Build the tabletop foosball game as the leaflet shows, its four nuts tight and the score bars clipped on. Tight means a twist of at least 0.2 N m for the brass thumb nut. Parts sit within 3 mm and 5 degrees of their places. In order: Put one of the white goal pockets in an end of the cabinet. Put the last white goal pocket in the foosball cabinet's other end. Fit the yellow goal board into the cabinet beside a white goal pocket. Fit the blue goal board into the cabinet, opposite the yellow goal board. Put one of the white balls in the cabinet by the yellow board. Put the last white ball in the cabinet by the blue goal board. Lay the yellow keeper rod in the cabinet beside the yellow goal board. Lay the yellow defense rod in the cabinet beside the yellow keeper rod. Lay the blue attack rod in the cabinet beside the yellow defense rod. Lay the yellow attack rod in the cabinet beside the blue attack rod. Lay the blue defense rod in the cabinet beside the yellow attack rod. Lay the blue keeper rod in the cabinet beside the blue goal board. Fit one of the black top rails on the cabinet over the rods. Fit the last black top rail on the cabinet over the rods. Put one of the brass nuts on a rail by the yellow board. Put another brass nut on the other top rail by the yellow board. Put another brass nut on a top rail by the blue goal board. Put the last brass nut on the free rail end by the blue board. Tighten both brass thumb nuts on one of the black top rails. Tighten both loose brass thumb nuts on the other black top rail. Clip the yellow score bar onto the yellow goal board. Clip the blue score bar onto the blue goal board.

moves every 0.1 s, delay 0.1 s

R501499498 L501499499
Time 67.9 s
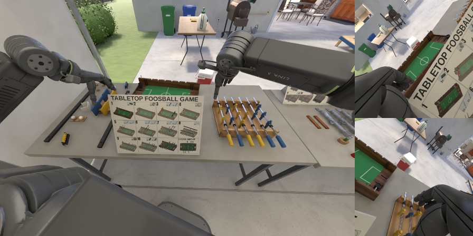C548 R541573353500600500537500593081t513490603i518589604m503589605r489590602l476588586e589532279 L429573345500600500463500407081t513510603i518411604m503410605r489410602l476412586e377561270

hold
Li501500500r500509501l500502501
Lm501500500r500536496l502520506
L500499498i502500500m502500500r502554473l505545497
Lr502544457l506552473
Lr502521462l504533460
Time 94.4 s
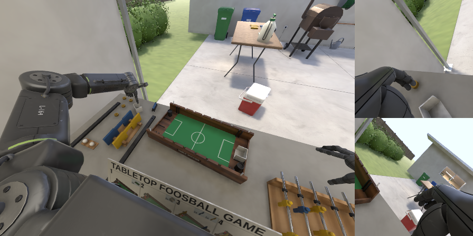C548 R619597285502591541503459591081t513490603i518589604m503589605r489590602l476588586e613554173 L432623402500600500551500414072t513503604i520419605m505418605r492467556l482467550e410551319

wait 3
L500499499
hold
L501499499
hold
hold
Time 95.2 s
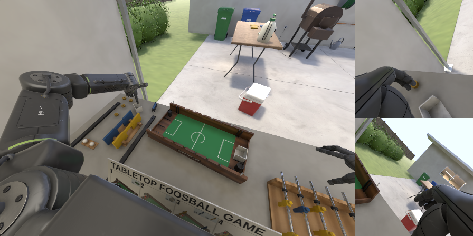C548 R619597285502591541503459591081t513490603i518589604m503589605r489590602l476588586e613554173 L432623402500600500551500414072t513503604i520419605m505418605r492467556l482467550e410551319

hold
L499501499
L500511498
L501522498500499500500
L501531497
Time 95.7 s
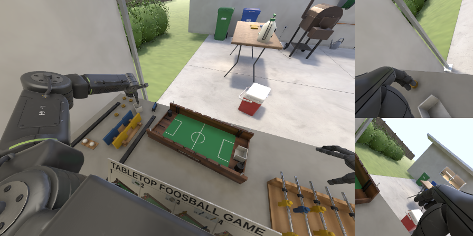C548 R619597285502591541503459591081t513490603i518589604m503589605r489590602l476588586e613554173 L432625402500600500551500414072t513503604i520419605m505418605r492467556l482467550e410551320

L501534497
L500531497500499500500
L499525497
L498516497
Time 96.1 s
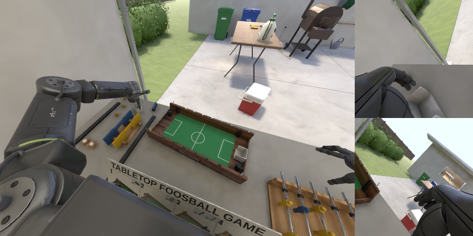C548 R619597285502591541503459591081t513490603i518589604m503589605r489590602l476588586e613554173 L433636401500600500552500415072t513503604i520419605m505418605r492467556l482467550e413556321

hold
hold
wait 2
Lt500494500i500506500m500505500
hold
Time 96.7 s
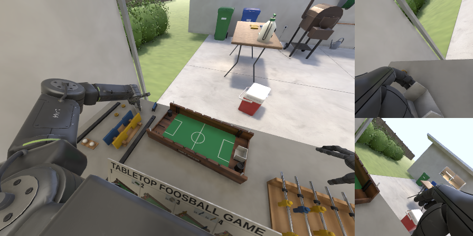C548 R619597285502591541503459591081t513490603i518589604m503589605r489590602l476588586e613554173 L432639401500600500553500415072t513503604i520419605m505418605r492467556l482467550e414558322

Lt500495500i500506500m500505500
Lt500495500i500506500m500505500
Lt500495500i500506500m500505500
Lt500495500i500506500m500505500
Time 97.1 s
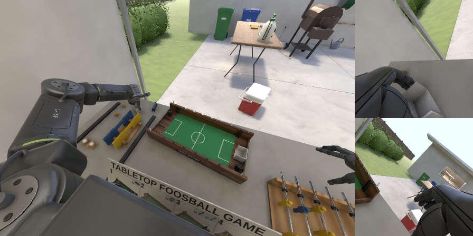C548 R619597285502591541503459591081t513490603i518589604m503589605r489590602l476588586e613554173 L432639401500600500553500415059t513496604i520426605m505424605r492467556l482467550e414558322

Lt500500501i500501500m500505500
Lt500497500i500502500m500501500
Lt500489500i499505500m500503499r500499499l500500499
Lt501482499i499508500m500505499r500500497l501500498
L500498500t501481499i499509500m500508499
L500496500t501482498i499510500l501500498
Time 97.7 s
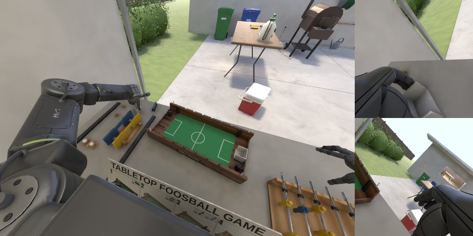C548 R619597285502591541503459591081t513490603i518589604m503589605r489590602l476588586e613554173 L432639401500600500553500415054t512494605i520428605m505428605r492466554l482467549e414558322

L500487500r500500498l500500498
L501473499r500500498l500500498
L501454498r500500498l500500498
L501435497500501500500
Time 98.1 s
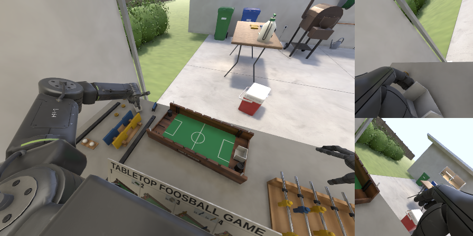C548 R619597285502591541503459591081t513490603i518589604m503589605r489590602l476588586e613554173 L433635401500600500553500415053t512494604i520428605m506428605r492467552l482467547e413557321

L507423493500505500500r500500498l500499498
L517419485500512500500
L533428475500522500500
L550444464500532500500r500499498l500499499e480484482
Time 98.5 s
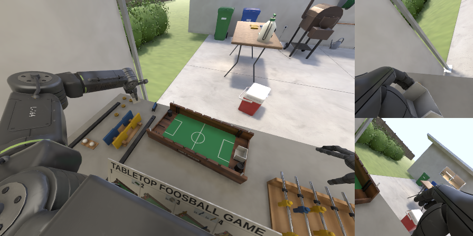C548 R619597285502591541503459591081t513490603i518589604m503589605r489590602l476588586e613554173 L435613399500600500549500413053t512494604i520428605m506428605r492467550l482466544e406549317

L563464455499539500500e485490486
L571483449499544500500e490493490
L574498448499546500500e496498496
L575509449499547499500m499508499r499499499l500499499e502501502
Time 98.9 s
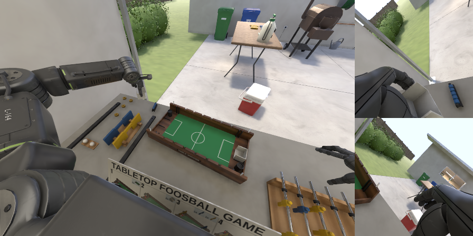C548 R619598285502591541503459591081t513490603i518589604m503589605r489590602l476588586e613554173 L453599387500600501512501401053t512494604i520428605m506428605r492466548l482466543e400545312

L569525454499544499500e508505508
L558544461499537499500e514509513
L541558472499527499500
L523564483499516499500
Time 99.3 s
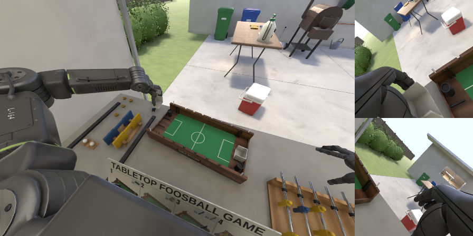C548 R619598285502591541503459591081t513490603i518589604m503589605r489590602l476588586e613554173 L475605372499600500464500407053t512494604i519428605m505428605r491465547l482465543e402546313

L510559491
L502550496500503499500
L500535497
L500520498
